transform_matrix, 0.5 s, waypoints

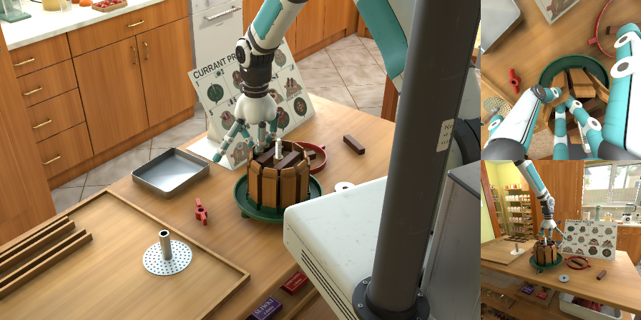R 609 54 156, 0 0 -100, -88 -48 0, 5, tips 0 -12 146, 110 -35 132, 6 7 147, -7 7 147, -110 -35 132. Base. Camera -372 504 847, 77 -32 -56, -40 -92 -3
matrix: 0.476 -0.880 -0.002 0.609 -0.880 -0.476 0.003 0.054 -0.004 0.000 -1.000 0.156; gripper: 0.005; thumb: 0.000 -0.012 0.146; index: 0.110 -0.035 0.132; middle: 0.006 0.007 0.147; ring: -0.007 0.007 0.147; little: -0.110 -0.035 0.132
base: 0.000 0.000 0.000

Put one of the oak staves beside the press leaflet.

matrix: 0.476 -0.879 -0.001 0.642 -0.879 -0.476 0.003 0.063 -0.003 0.000 -1.000 0.192; gripper: 0.000; thumb: 0.000 0.004 0.137; index: 0.099 -0.032 0.140; middle: -0.004 -0.006 0.137; ring: 0.003 -0.004 0.137; little: -0.100 -0.032 0.140
